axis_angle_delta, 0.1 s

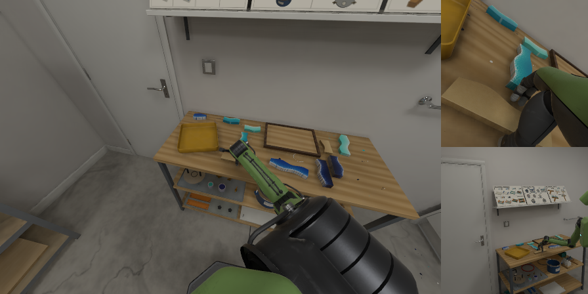R 499 -437 862, 1 -2 -100, 56 -83 2, 60, tips 15 10 125, 24 84 126, 6 84 125, -10 40 66. Base. Head -34 46. Camera 117 -46 1514, 57 -39 -72, -56 -83 0

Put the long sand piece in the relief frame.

position: 0.0 0.0 -0.2; rotation: -0.91 -0.21 -0.35 0.1; gripper: 6.0; thumb: 0.0 0.0 -0.1; index: 0.0 0.0 0.0; middle: 0.0 0.0 0.0; ring: 0.0 0.0 0.0
